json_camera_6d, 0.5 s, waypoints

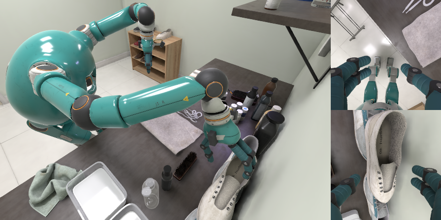R 171 148 431, 31 86 40, 69 9 -72, 87, tips 0 -52 146, 12 52 146, -12 51 147. L -88 -226 821, -3 73 68, 8 68 -72, 50, tips 0 34 146, 12 -33 147, -12 -33 147. Camera 598, 2 -73 -68
{"right": {"position": [0.171, 0.148, 0.431], "rotation": [0.656, -0.502, 0.564, 0.686, 0.086, -0.722], "gripper": 0.087, "thumb": [0.000, -0.052, 0.146], "index": [0.012, 0.052, 0.146], "middle": [-0.012, 0.051, 0.147]}, "left": {"position": [-0.088, -0.226, 0.821], "rotation": [0.996, -0.035, 0.081, 0.083, 0.684, -0.724], "gripper": 0.050, "thumb": [0.000, 0.034, 0.146], "index": [0.012, -0.033, 0.147], "middle": [-0.012, -0.033, 0.147]}}

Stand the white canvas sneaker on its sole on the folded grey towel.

{"right": {"position": [0.194, 0.202, 0.455], "rotation": [0.647, -0.505, 0.571, 0.694, 0.081, -0.715], "gripper": 0.090, "thumb": [0.000, -0.054, 0.146], "index": [0.012, 0.053, 0.146], "middle": [-0.012, 0.053, 0.147]}, "left": {"position": [-0.088, -0.226, 0.821], "rotation": [0.997, -0.030, 0.076, 0.076, 0.684, -0.725], "gripper": 0.050, "thumb": [0.000, 0.034, 0.146], "index": [0.012, -0.033, 0.147], "middle": [-0.012, -0.033, 0.146]}}
